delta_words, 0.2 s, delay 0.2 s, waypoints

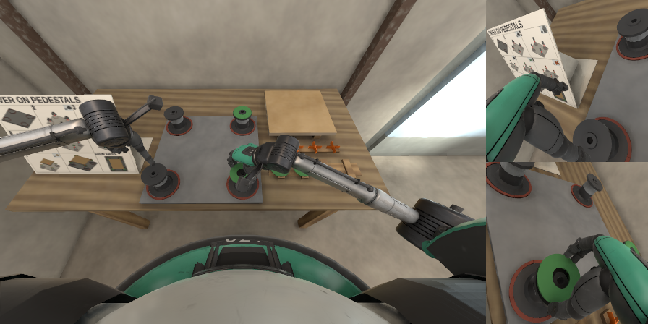R -1 474 255, 0 100 0, -71 0 71, 72, tips 15 4 125, 23 91 125, 7 91 126, -10 43 56, -22 42 51. L -312 402 286, 0 100 0, 77 0 -64, 96, tips 15 12 123, 24 -104 125, 6 -106 125, -10 -40 66, -22 -40 59. Base. Head 0 55. Camera 577, 0 85 52, 100 0 0

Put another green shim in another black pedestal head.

R right 3 down 3 away 3 tipaway 0 close 14t502512500i499493500m500495500r500499501l500500500 L right 0 ccw 1t500499500i500499500m500499500r500500500l500500500 B500500500
